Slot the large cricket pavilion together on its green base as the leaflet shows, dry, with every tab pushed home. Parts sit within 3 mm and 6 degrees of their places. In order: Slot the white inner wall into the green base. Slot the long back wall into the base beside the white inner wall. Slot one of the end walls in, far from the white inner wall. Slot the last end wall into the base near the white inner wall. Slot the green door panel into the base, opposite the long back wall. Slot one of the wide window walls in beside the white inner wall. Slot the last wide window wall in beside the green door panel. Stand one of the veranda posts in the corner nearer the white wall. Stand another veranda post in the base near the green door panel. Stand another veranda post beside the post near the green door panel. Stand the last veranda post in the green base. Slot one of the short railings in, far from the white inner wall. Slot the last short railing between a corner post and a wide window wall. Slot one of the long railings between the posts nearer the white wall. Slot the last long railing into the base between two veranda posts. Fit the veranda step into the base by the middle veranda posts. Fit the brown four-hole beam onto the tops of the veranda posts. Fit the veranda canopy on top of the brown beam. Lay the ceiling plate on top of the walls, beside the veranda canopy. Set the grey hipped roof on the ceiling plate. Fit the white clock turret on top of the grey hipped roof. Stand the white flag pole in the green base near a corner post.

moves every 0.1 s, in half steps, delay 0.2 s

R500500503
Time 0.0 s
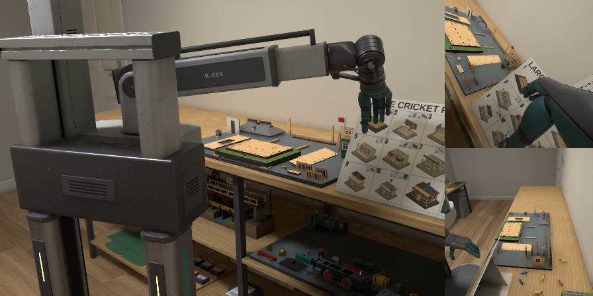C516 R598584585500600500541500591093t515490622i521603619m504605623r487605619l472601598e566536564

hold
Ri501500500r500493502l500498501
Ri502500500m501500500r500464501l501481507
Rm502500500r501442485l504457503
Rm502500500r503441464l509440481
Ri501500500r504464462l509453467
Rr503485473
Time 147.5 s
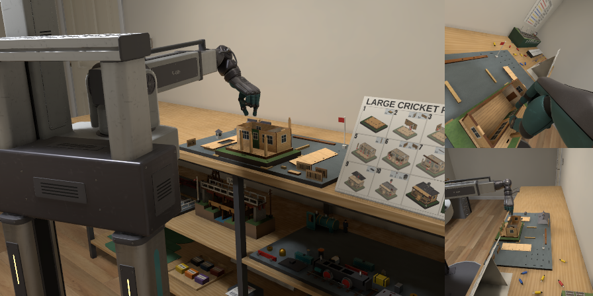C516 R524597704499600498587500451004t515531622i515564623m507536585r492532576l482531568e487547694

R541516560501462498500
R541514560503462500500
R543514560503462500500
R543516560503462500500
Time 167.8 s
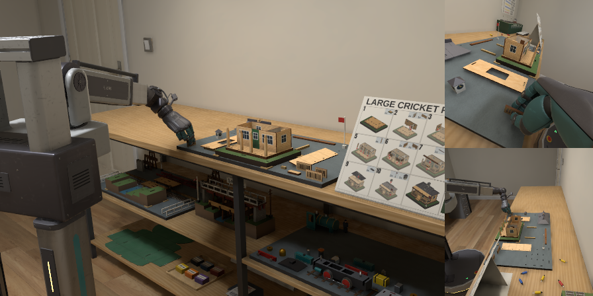C516 R463629737528593525567500426005t515537622i523558622m506556623r491531578l482532570e419578720

Ri500496499
Rt501503499i500499500m500498499r500500499
Rt501508497i499498499m500496498r500499496l501499498
Rt502512496i499496499m499494498l502499496
Rt501510496i499495498m499494497r500499496
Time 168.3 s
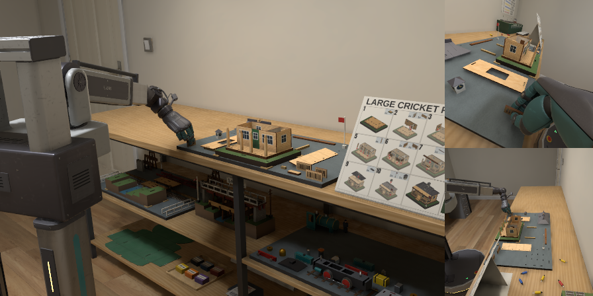C516 R463629737528593525567500426002t515538621i524555621m506555623r491531578l482532570e419578720

Rt501509497r500499496l502500496
Rr500499496l501499496
Rr500499496l501499496
Rr500499496l501499496
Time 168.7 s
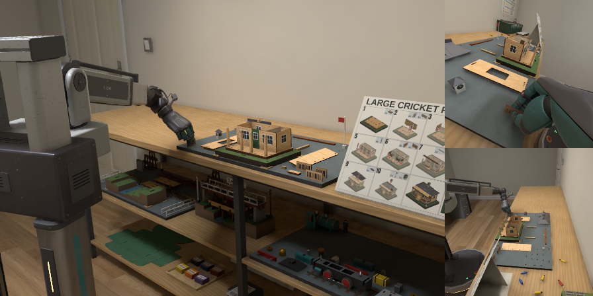C516 R463629737528593525567500426000t515540621i524554621m506555622r492530574l483531565e419578720

Rm500495498r500499496l501500496
R500492500t501507497i499496499r500499496
R500484500m500496498r500499496l500500498
R502474501t500506498i499496499r500500496l500501498
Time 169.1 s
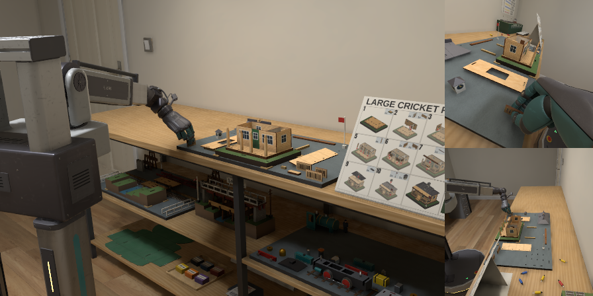C516 R463629737528593525567500426000t515540621i524554621m506555622r492529569l484530560e419578720

R504462501i499497499
R514446490500502500500t500506498m500497499r500500497
R528436481r500501498l500500501
R550444464500504500500t501506498
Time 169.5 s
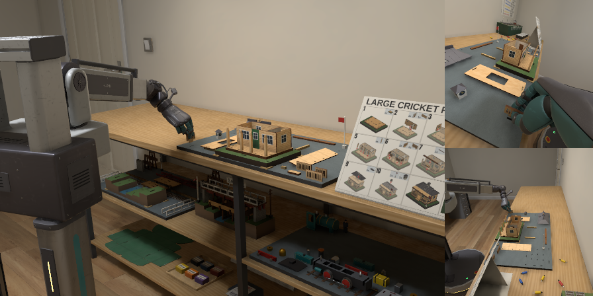C516 R463622737528593525567500426000t515539621i523554621m506555622r492529565l483531557e419573720

R570458449500506500500
R576466444
R578466442498504499500t500505498l501500502
R578468442498506499500
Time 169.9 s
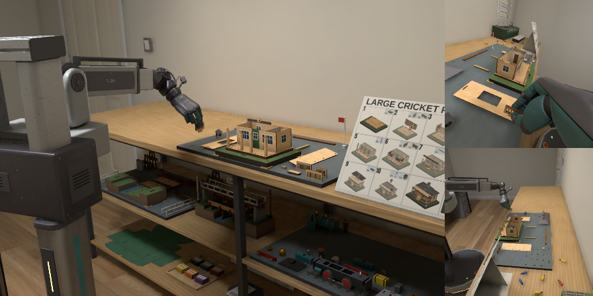C516 R475611728528593524565501424001t515539621i523554621m507555623r492529565l483531557e428563714

R579468443498506499500
R579472443498506499500i500498499
R575484445500506500500
R559520458
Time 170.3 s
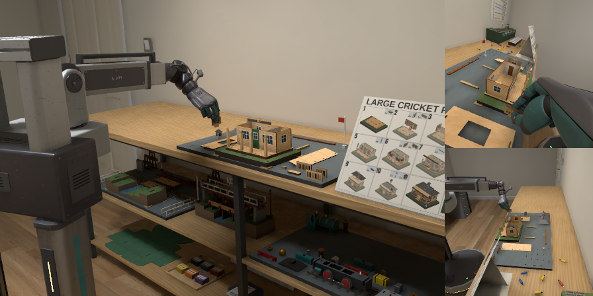C516 R492603715528593523562500422001t515539621i523554621m507555623r492529565l483531558e442557704

R540556472498502499500
R519566487
R505558496
R500540500
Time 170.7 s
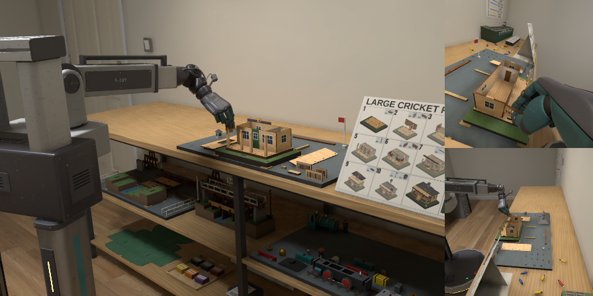C516 R504610706529593522560500420001t515539621i524555621m507555623r492529565l483531558e453560697

R499522502
R499512502
hold
hold
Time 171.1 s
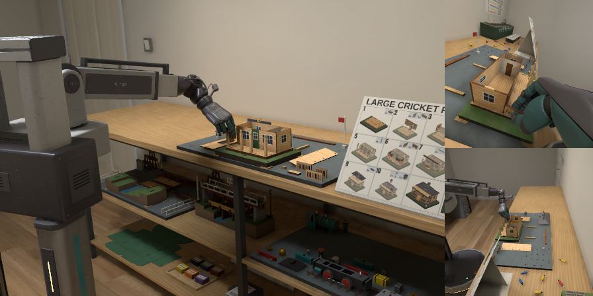C516 R504617706529593522560500420001t515539621i524554621m507555623r492529565l483531558e453567697

hold
R501504498499498504500
R501506496498498506500
R502504494498504503500
R505502496500510500500
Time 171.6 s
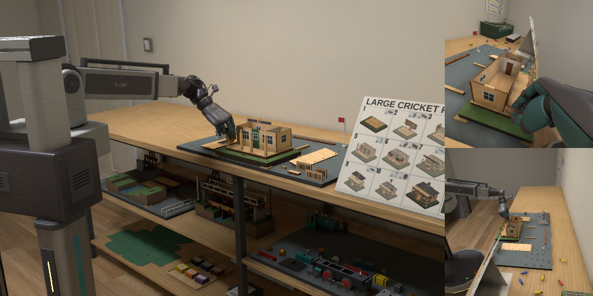C516 R503618706528594522561500421001t515539621i524554621m507555623r492529565l483531558e453568696

R506500499
R504500501
R506500499499492502500
R508500496499484502500
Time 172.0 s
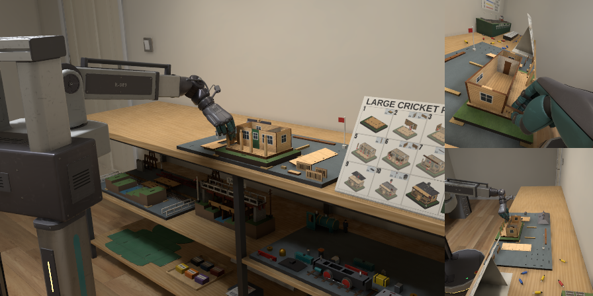C516 R504618705528594520558501418001t515539621i524554621m507555623r492529565l483531558e455568697

R506500495500482500500
R502500497501486498500
hold
R500500500500498500500
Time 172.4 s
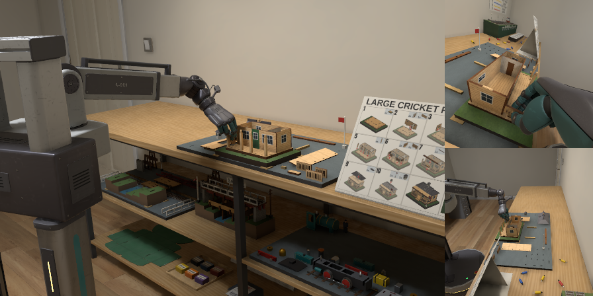C516 R505618704525594522565501424001t515539621i524554621m507555623r492529565l483531558e455568694

hold
hold
R502502501
R502502501501498498500
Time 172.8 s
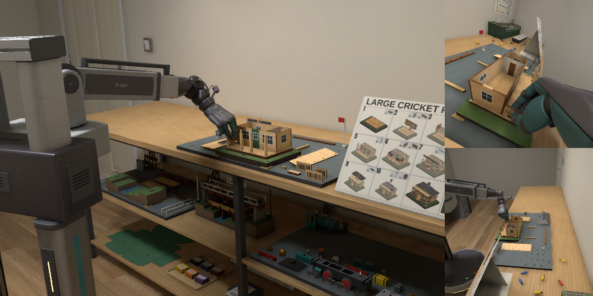C516 R505618704525594523567501426001t515539621i524554621m507555623r492529565l483531558e454568692

R500504500502496497500
R500506500
R500510500
R502512501
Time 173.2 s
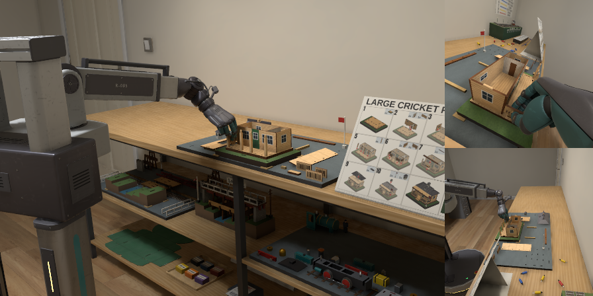C516 R505619704526593525569500427001t515539621i524554621m507555623r492529565l483531558e454568691

R502512501
R502510501t501505498m499496498
R502510501
hold
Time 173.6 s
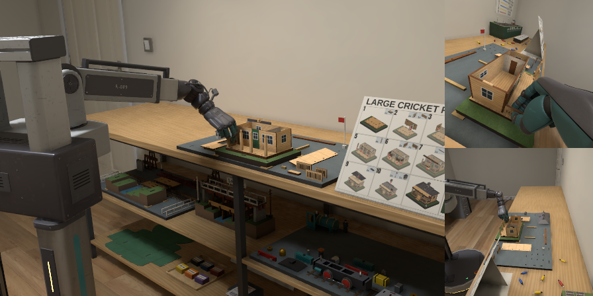C516 R505621703526593525569500427001t515539621i524554621m507555623r492529565l483531558e454570691

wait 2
Rt500504499m500497499r500500499
Rt500501500i500499500m500499500r500500499l500500501
Rt500499500i500501500m500501500r500500499l500500499
Rr499500500l500500499
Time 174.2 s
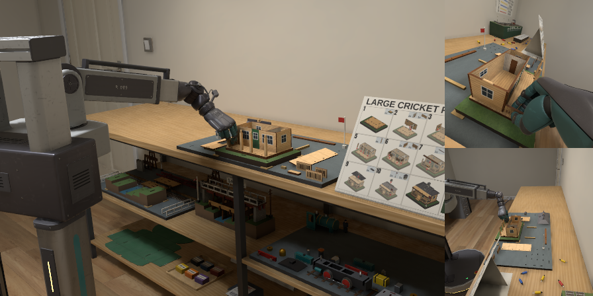C516 R505622704526593525569500427001t515539621i524555621m506554622r492529565l483531558e454571691

Rt500499500i500501500m500501500r499500500l501500500
Ri500502500m500501500r500501500l500500501
Rt500498500i500503500m500503500r501500500
Rt500497500
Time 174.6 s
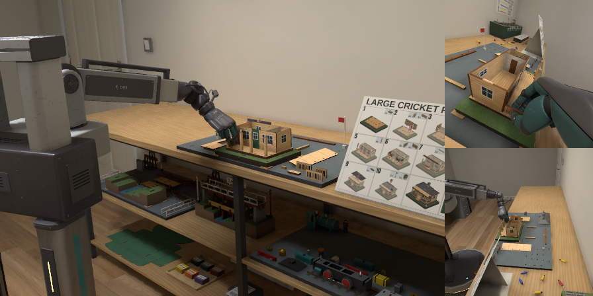C516 R505622704526593525569500427003t515537621i524556621m506556623r492529565l483531557e454571691

Rt500496500i500505501m500506500r499500503l500500506
Ri500505501r499500503l500500508
R500498500i500504501r499501510l500500505
R500488500i500502501l501500505
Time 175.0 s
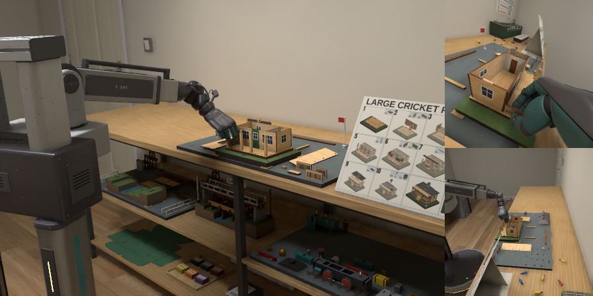C516 R505622704526593525569500427010t515534621i524559621m506560623r493529566l482531559e454571691

R502472501t500499501i500499501r499501507l501500505
R502446501i500500501l500502506
R505426496500496500500
R522426479498486499500r500501500l500501502
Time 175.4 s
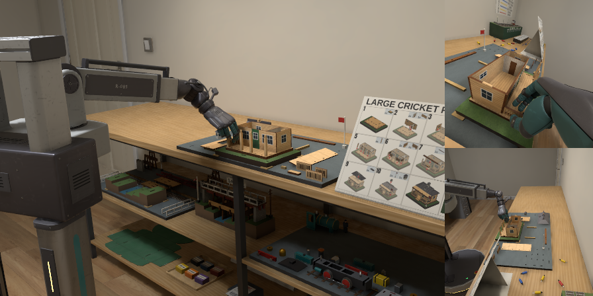C516 R505619703526593525569500427015t515533622i524563623m506563623r491530576l483530567e454569691

R542438458497476500500l500501501
R552462446497470500500
R557484440498466499500
R558498438498464499500l500500501
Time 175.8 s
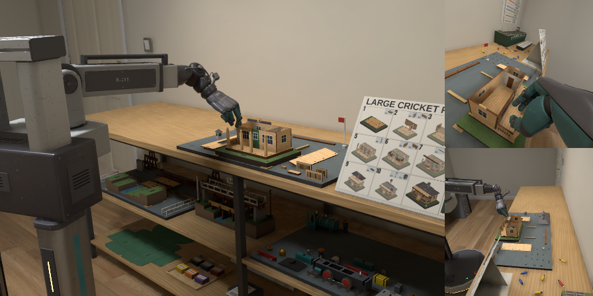C516 R510604699523594526575500434016t515532622i524563623m506563623r491532579l482532570e457556684

R558500438498464499500i500499500
R558500438496464499500
R558500438496464499500
R560502439498466499500
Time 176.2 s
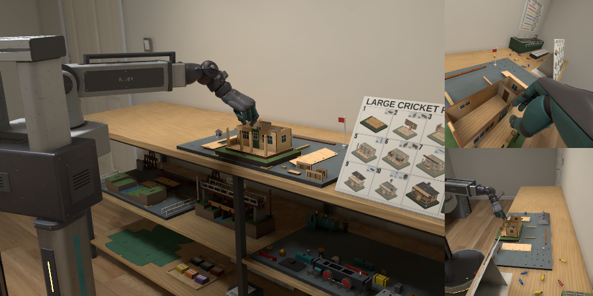C516 R522602685515594530590500457016t515532622i524563623m506563623r491532578l482532570e466554666

R560500439498466499500t500501500
R558498438497464498500
R558500438496464499500
R557500440497464500500
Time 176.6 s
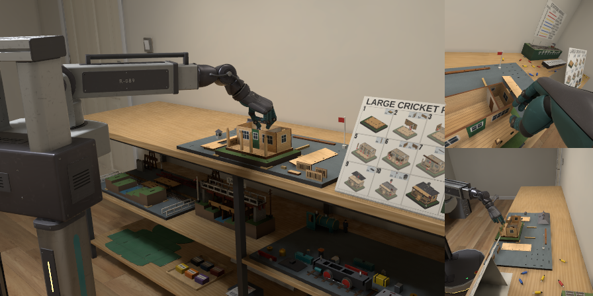C516 R534602672506595531598499483015t515532622i524562623m506563623r491532578l482532570e480554649

R560498439497464500500m500499500
R559498441497464498500
R558500443497464498500
R557500440497466500500
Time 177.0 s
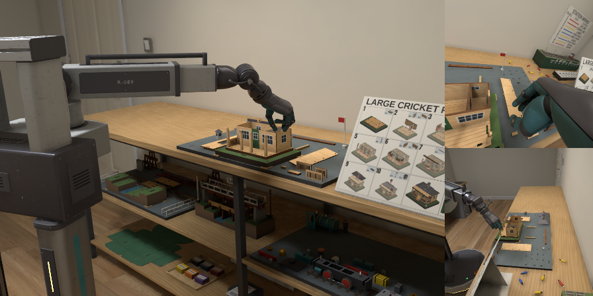C516 R547602657498596529599499511015t515533622i524562623m506563623r491532578l482532570e496553632

R558500438497466500500i500499500
R556498442497464500500
R558500443497464500500
R558506443496464499500
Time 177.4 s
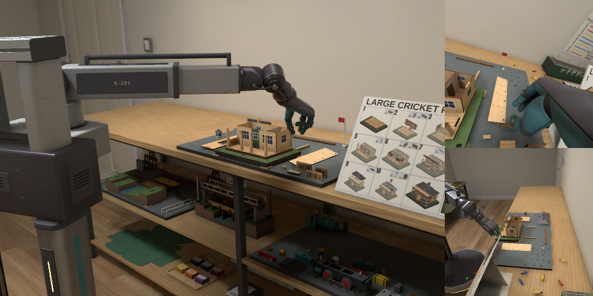C516 R560602644490596526593499537014t515533622i524562623m506562623r491532578l482532570e514553617

R554518445496466499500
R543546457497474500500
R531570470499482502500
R515570486
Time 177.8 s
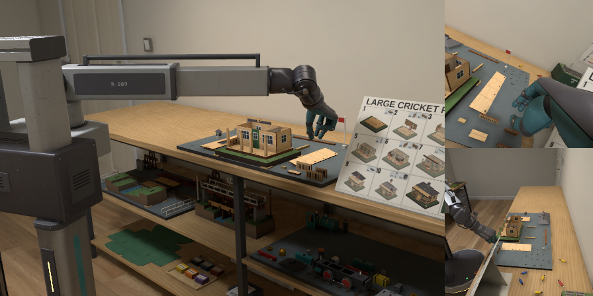C516 R572603630484597520579501561014t515533622i524562623m506562623r491532578l482532570e535554603

R502560497498498499500
R498542503
R498524503
hold
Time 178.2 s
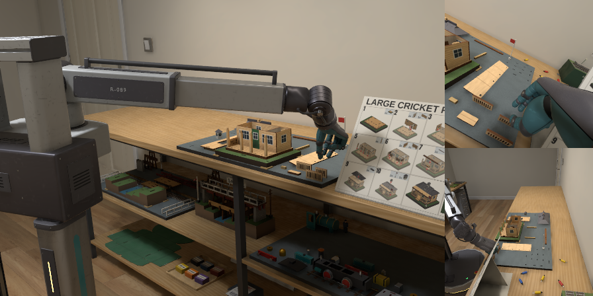C516 R576618626482597518574501567014t515533622i524562623m506562623r491532578l482532570e542567598

hold
R500498503
hold
hold
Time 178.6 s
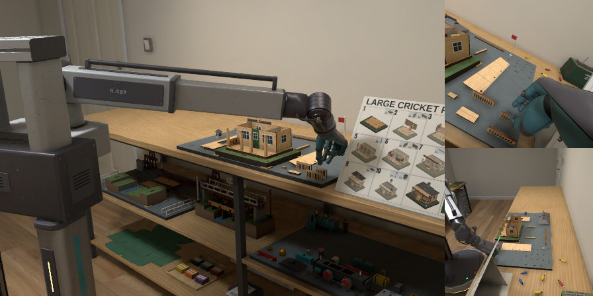C516 R576621626482597518574501567014t515533622i524562623m506562623r491532578l482532570e541570598

hold
R498498503
R497498505
hold
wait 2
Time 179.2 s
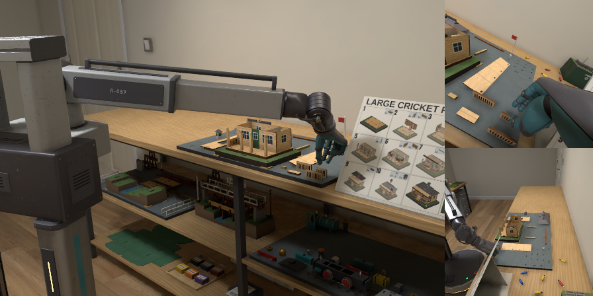C516 R575621626482597518574501567014t515533622i524562623m506562623r491532578l482532570e541570598

R497510500
R496520499
R496524499
R497526500501502498500
R498524503
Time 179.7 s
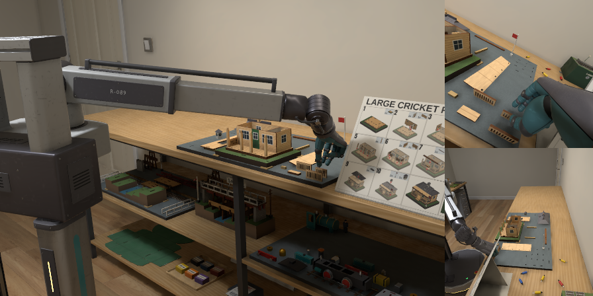C516 R575624626482597518574501567014t515533622i524562623m506562623r491532578l482532570e541572598

R498516503500500500500
R499508502
hold
hold
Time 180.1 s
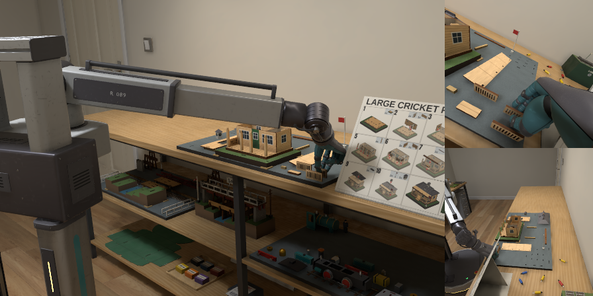C516 R575629626483597519574501567014t515533622i524562623m506562623r491532578l482532570e540576598

Rt500502500i500498500m500499501
Rt500506500i500495499m500496500
Ri500495499m500495500
Rt500506500i500495499m500494500
Rt500505500i500495499m500495500
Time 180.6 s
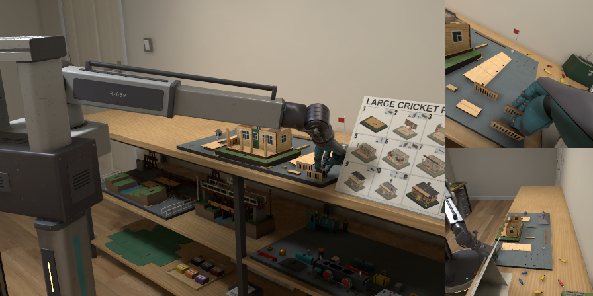C516 R575629625483597519574501567010t515535622i524559622m506561623r491532578l482532570e540577598

Rt500503500i500496499m500495500
Rt501504498i499499500m500498499l501500500
Rt501509495i499497499m499496497r500499496l501500497
Rt502513493i498495498m499494496l502499496
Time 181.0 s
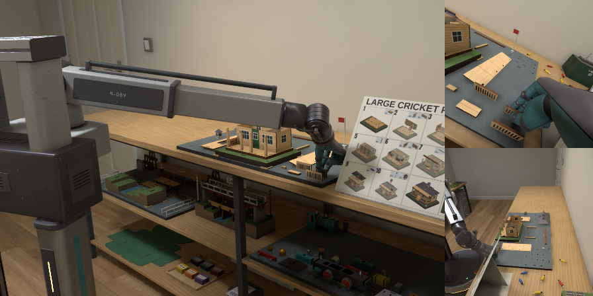C516 R575629626483597519574501567001t515539623i524555621m507556624r491532578l482532570e540576598

Rt502512495r500499496l502499496
Rr500499496l502499496
Rr500499496l501499496
Rr500499496l501499496
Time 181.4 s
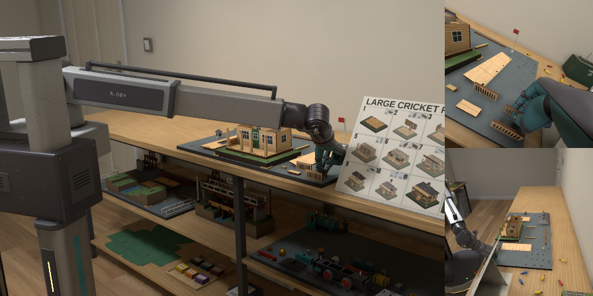C516 R575629626483597519574501567000t515540621i523555621m506555623r491531575l483531566e540577598

Rt501511496r500499496l501499496
R500492503t501510497i500496499m500495498r500499496
R500482503t501509497r500499496l500500498
R499470502t501508497m500496498r500499496
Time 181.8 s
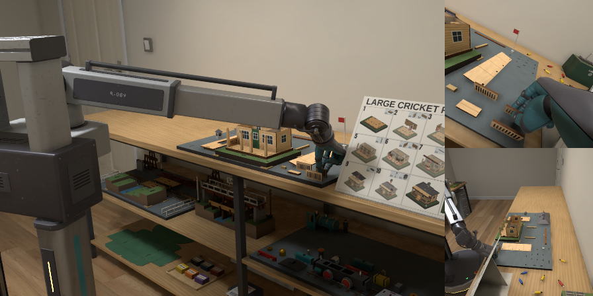C516 R575629625483597519574501567000t515540622i523555621m506555623r492530571l484530561e540577598

R497460505500502500500i499496499r500500496l500501499
R491446513500508500500r500500496
R483440520500518500500
R476456527500526500500t501507497i499497499
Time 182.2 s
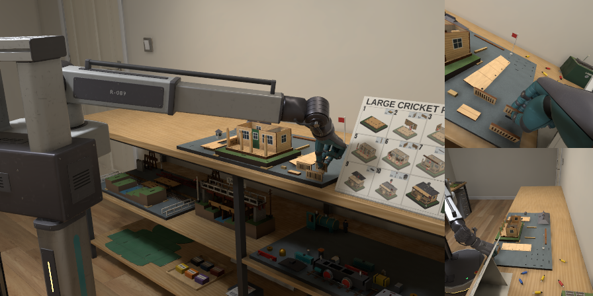C516 R575623626483597519575501566000t515540622i524555621m506556623r492529567l483530558e540571598

R471478534500532500500
R469490537500536500500
R469494537500536500500r500501498
R469494537500536500500
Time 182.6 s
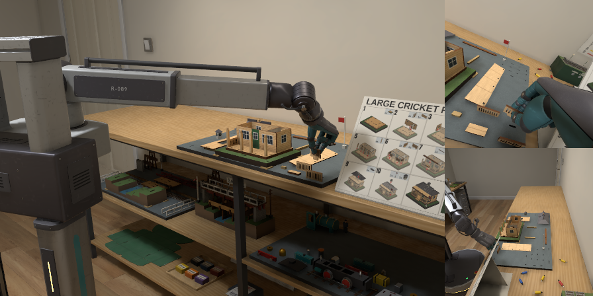C516 R570614631486597522586501551000t515540622i523555621m506555623r492529566l483530557e530563605

R469494537498534499500l501501502
R469494537498534499500
R469494537500536500500
R469494537500536500500
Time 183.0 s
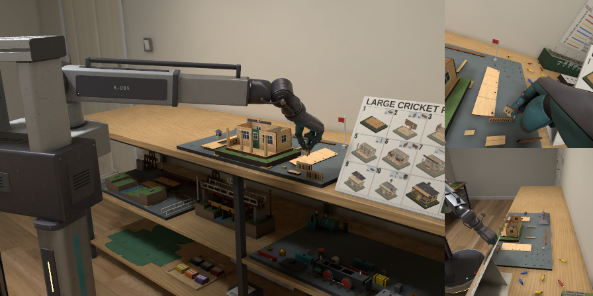C516 R564612639493597524597500526000t515540622i523555621m506555622r492529565l483531557e516562616

R468494539500536500500
R469494537498534499500
R471494538498534499500
R471494538500536500500
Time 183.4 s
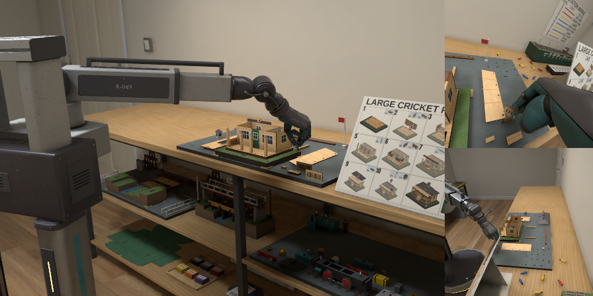C516 R557611646500597526600500498000t515540622i523555621m506555622r492529566l483531558e504561628

R471494538500536500500
R469494537500536500500
R469496537499536502500
R471496538499536502500
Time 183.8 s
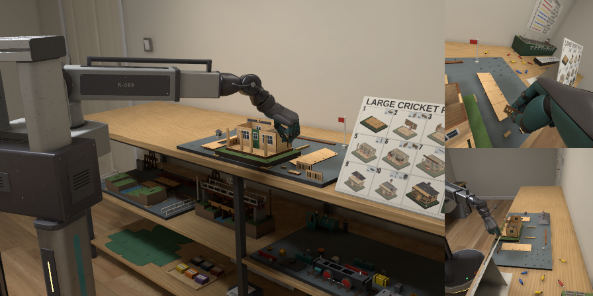C516 R551610654508597524596499472000t515540622i523555621m506555622r492529566l483531558e495560641

R472498539500536500500
R472504536500534500500
R473512535500532500500
R479528527500524500500
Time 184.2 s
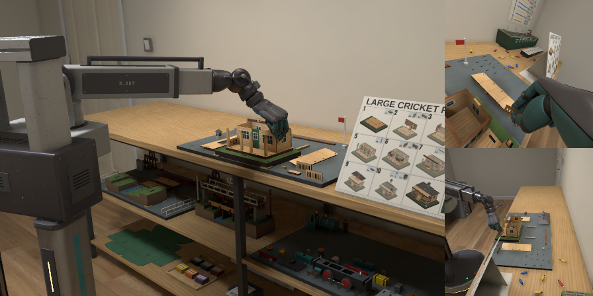C516 R544609662514597521585499447000t515540622i523555621m506555622r492529566l483531558e488559654

R486538520499516502500
R494534513499510502500
R499524504
R500512500
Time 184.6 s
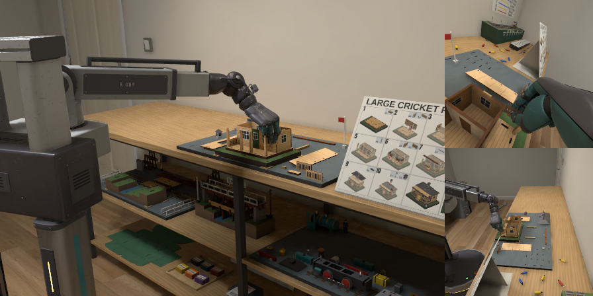C516 R540614667518597518573499432000t515540622i523555621m506555622r492529566l483531558e485563664

hold
R500500503
hold
hold
hold
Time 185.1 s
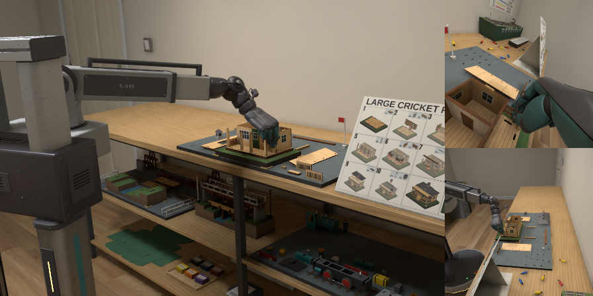C516 R539617668518597518572499431000t515540622i523555621m506555622r492529566l483531558e485566665

hold
R502502501
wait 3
R498504499503500500500
R495506497507498500500
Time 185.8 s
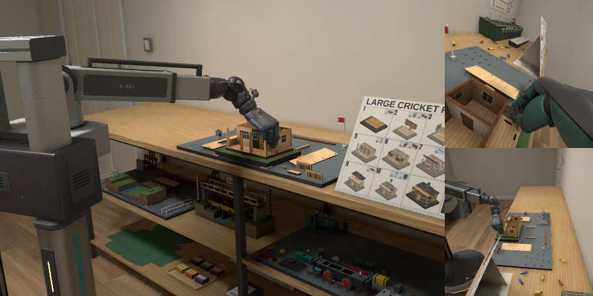C516 R540617668518597518572499431000t515540622i523555621m506555622r492529566l483531558e485566665

R493504500506494499500
R495502504503490500500
R500502507
R503500507
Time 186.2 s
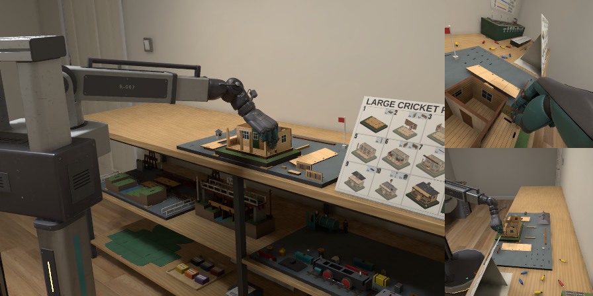C516 R538618667518596522574501433000t515540622i523555621m506555622r492529566l483531558e484567662

R499500509500508500500
R494500508500516500500
R494500505499518502500
R495500504500514500500
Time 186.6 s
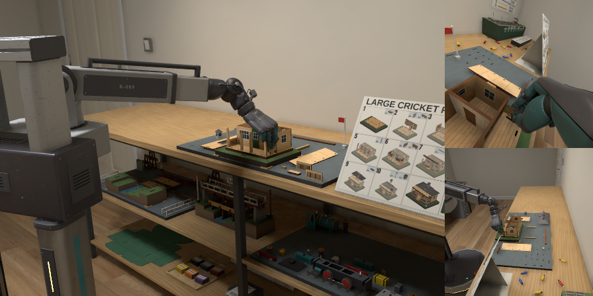C516 R538618669518596522573502431000t515540622i523555621m506555622r492529566l483531558e484567663

hold
hold
R502500501499500502500
hold
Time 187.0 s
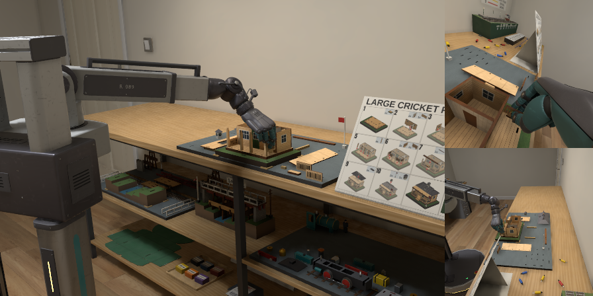C516 R537618669520596520567502426000t515540622i523555621m506555622r492529566l483531558e484567666

R500500503
hold
hold
R500502503500500497500
